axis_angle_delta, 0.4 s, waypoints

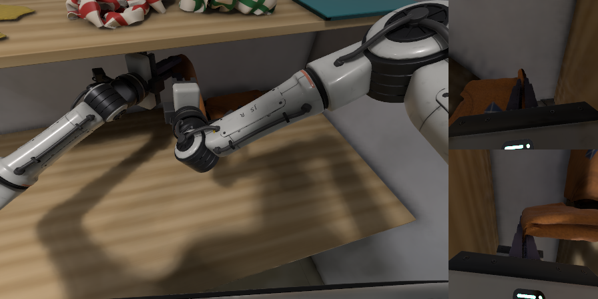R 600 95 1017, 97 25 -7, -10 12 -99, 6. L 709 110 1007, 89 -43 -14, 10 -12 99, 7. Base. Head -3 52. Camera 145 -4 1294, 62 -3 -78, -5 -100 0

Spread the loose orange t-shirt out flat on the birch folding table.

right position: 0.8 -3.0 -0.1; rotation: 0.97 0.15 -0.21 2.3; gripper: 0.6
left position: 0.8 -3.0 -0.3; rotation: 0.92 0.40 0.00 2.2; gripper: 0.6
base: -0.1 0.0 0.0
head: 0.4 0.1
